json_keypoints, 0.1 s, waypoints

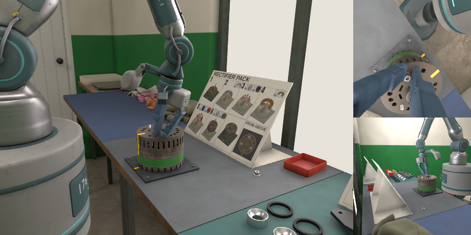R 360 153 132, -21 14 -97, -81 53 26, 12. Camera 328 -631 399, 10 96 -27, 99 -11 0
{"arm": {"points": [385.4, 136.4, 247.5, 372.5, 144.9, 127.5, 347.0, 161.9, 135.6]}}

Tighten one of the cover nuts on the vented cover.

{"arm": {"points": [380.8, 135.0, 247.5, 368.5, 146.0, 127.7, 347.4, 165.4, 135.3]}}
